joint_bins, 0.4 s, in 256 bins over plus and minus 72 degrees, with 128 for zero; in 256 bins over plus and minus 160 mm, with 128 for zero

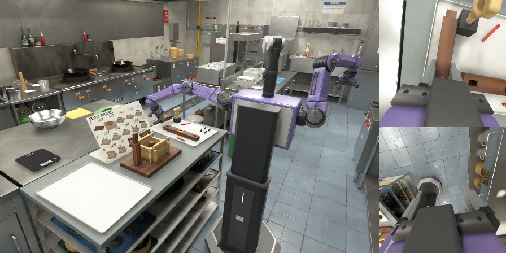R joints 153 -7 -29 77 49 -100 4, 528 -363 378, 0 0 -100, 0 -100 0, 94. L joints 136 76 -71 42 83 -86 -90, 172 831 62, 49 -5 -87, -8 -100 1, 35. Torso joints 759. Base. Camera -1225 -269 805, 78 46 -42, 52 -86 2

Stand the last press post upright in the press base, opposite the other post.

128 128 128 128 128 128 128 255 129 112 113 147 131 124 142 68 128 128 128 128
